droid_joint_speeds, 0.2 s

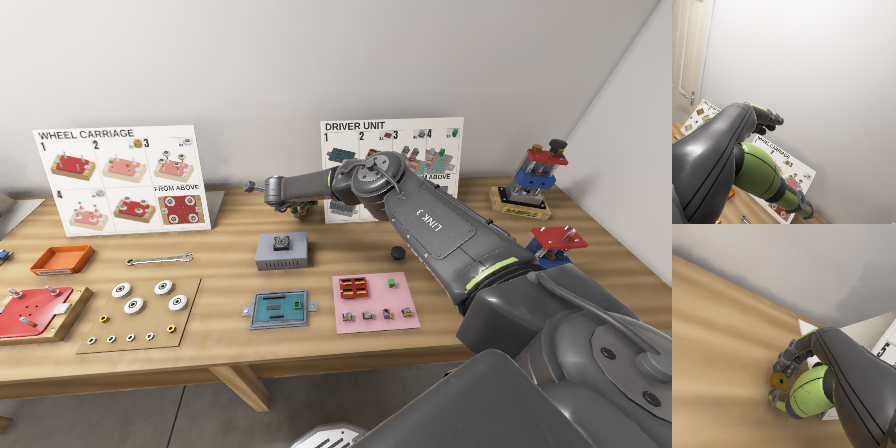R joints 84 13 -122 47 -120 63 -78, 687 -237 18, 8 -10 -99, 67 -73 13, 19, tips 15 30 124, 24 63 125, 6 64 125, -10 40 66, -22 39 59. L joints 104 56 -33 126 66 -94 106, 398 194 608, 65 -64 -41, -76 -54 -37, 96, tips 15 12 123, 21 -106 124, 4 -106 125, -13 -107 122, -28 -104 102. Torso joints 472. Base. Head -29 45. Camera 95 -38 583, 62 -34 -71, -48 -88 0

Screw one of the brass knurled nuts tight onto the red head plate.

[0.00, 0.00, 0.00, 0.01, 0.00, 0.00, 0.01, 0.98, 0.004, 0.046, -0.015, -0.002, -0.025, -0.008, 0.000, -0.022, -0.010, 0.000, 0.000, -0.007, 0.002, 0.000, -0.007, 0.00, 0.00, 0.00, 0.00, 0.00, 0.00, 0.00, 0.00, 0.000, 0.000, 0.000, 0.000, 0.000, 0.000, 0.000, 0.000, 0.000, 0.000, 0.000, 0.000, 0.000, 0.000, 0.000, 0.000, 0.000, 0.000, 0.00, 0.00, 0.00]
